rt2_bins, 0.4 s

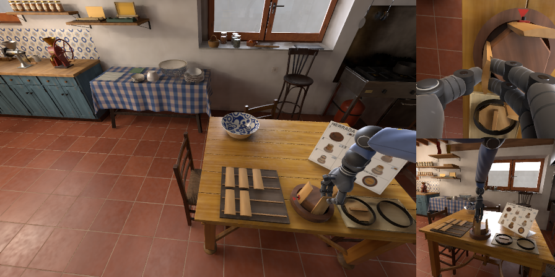R 741 -368 973, -9 -2 -100, 96 27 -9, 4, tips 0 -14 176, 15 12 178, -15 12 178. Base. Camera 137 21 1738, 70 27 -66, 35 -94 -1

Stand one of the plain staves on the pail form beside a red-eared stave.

0 113 109 150 129 126 167 255 128 128 128 128 128 128 128 128 128 128 128 128
